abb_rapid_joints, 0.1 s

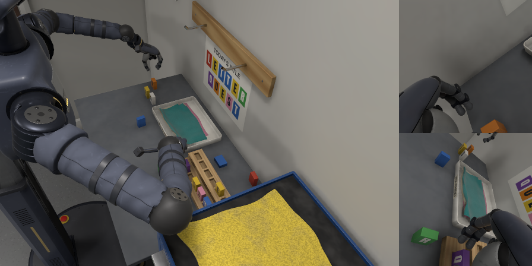R joints 72 51 -109 118 46 -30 14, 419 -100 114, 13 -1 -99, 34 94 4, 31, tips 15 23 124, 24 70 125, 6 70 125, -10 40 66, -21 39 59. L joints 17 71 -33 92 56 -41 24, 522 475 121, 0 0 -100, -100 -5 0, 32, tips 15 -23 124, 24 -71 125, 6 -71 126, -10 -40 66, -21 -39 59. Torso joints 744. Base. Camera 179 -794 1011, 30 63 -72, 92 -40 4
T_ROB_R: MoveAbsJ [72.2,51.3,-108.9,118.4,45.6,-29.8,14.3], vmax, fine, tool0;
T_ROB_R: g_MoveTo 31.4;
T_ROB_R: Set_thumb [14.8,23.2,124.4];
T_ROB_R: Set_index [24.0,69.6,125.5];
T_ROB_R: Set_middle [6.3,69.5,125.1];
T_ROB_R: Set_ring [-9.9,39.9,65.5];
T_ROB_R: Set_little [-21.2,39.4,59.2];
T_ROB_L: MoveAbsJ [16.7,70.9,-33.0,92.4,56.0,-41.1,24.0], vmax, fine, tool0;
T_ROB_L: g_MoveTo 32.4;
T_ROB_L: Set_thumb [15.0,-23.3,124.4];
T_ROB_L: Set_index [23.8,-70.7,125.5];
T_ROB_L: Set_middle [6.4,-70.7,125.6];
T_ROB_L: Set_ring [-9.7,-39.9,65.7];
T_ROB_L: Set_little [-21.0,-39.0,59.4];
Set_torso [744.4];
Set_base [0.0,0.0,0.0];

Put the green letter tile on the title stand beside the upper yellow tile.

T_ROB_R: MoveAbsJ [75.6,48.2,-112.8,118.7,49.3,-28.5,7.6], vmax, fine, tool0;
T_ROB_R: g_MoveTo 31.8;
T_ROB_R: Set_thumb [14.9,22.5,124.4];
T_ROB_R: Set_index [24.0,69.7,125.4];
T_ROB_R: Set_middle [6.3,69.6,125.0];
T_ROB_R: Set_ring [-9.9,39.9,65.1];
T_ROB_R: Set_little [-21.7,39.5,58.4];
T_ROB_L: MoveAbsJ [16.7,70.9,-33.0,92.3,56.1,-41.1,23.9], vmax, fine, tool0;
T_ROB_L: g_MoveTo 31.8;
T_ROB_L: Set_thumb [15.1,-23.3,124.4];
T_ROB_L: Set_index [23.8,-70.5,125.1];
T_ROB_L: Set_middle [6.4,-70.8,125.6];
T_ROB_L: Set_ring [-9.8,-40.0,65.4];
T_ROB_L: Set_little [-20.8,-39.0,59.5];
Set_base [0.1,0.0,0.0];
